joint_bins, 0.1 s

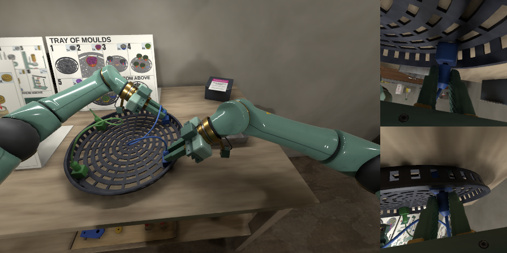R joints 91 24 -78 101 -94 59 130, 493 88 50, -13 79 -60, -98 -18 -1, 16. L joints 95 33 -71 54 -82 92 75, 682 151 52, -1 -80 -60, 100 -3 1, 16. Torso joints 152. Base. Head 5 42. Camera 238 7 389, 74 6 -67, 9 -100 0

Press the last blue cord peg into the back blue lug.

127 127 128 128 127 127 128 0 127 128 128 128 128 128 128 0 128 128 128 128 128 128
